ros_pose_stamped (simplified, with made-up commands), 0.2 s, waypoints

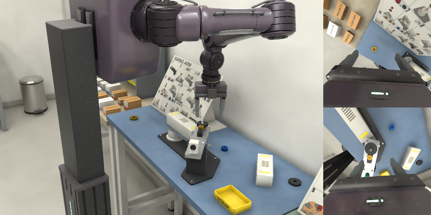R 363 -95 219, 0 0 -100, 82 -57 0, 78. L 426 447 252, -1 0 -100, 40 -92 0, 110. Base. Camera -475 -977 772, 53 75 -40, 82 -58 -1
right_pose: {position: {x: 0.3634, y: -0.0949, z: 0.2192}, orientation: {x: 0.885, y: 0.466, z: 0.001, w: 0.000}}
right_gripper: {position: 0.0778}
left_pose: {position: {x: 0.4262, y: 0.4471, z: 0.2520}, orientation: {x: 0.979, y: 0.205, z: -0.004, w: 0.001}}
left_gripper: {position: 0.1100}
base: {forward: 0.0000, left: 0.0000, turn_left: 0.000}

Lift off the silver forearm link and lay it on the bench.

right_pose: {position: {x: 0.3276, y: -0.1037, z: 0.2177}, orientation: {x: 0.918, y: 0.395, z: 0.000, w: 0.001}}
left_pose: {position: {x: 0.4261, y: 0.4467, z: 0.2523}, orientation: {x: 0.979, y: 0.205, z: -0.003, w: 0.000}}
base: {forward: 0.0001, left: 0.0000, turn_left: 0.000}
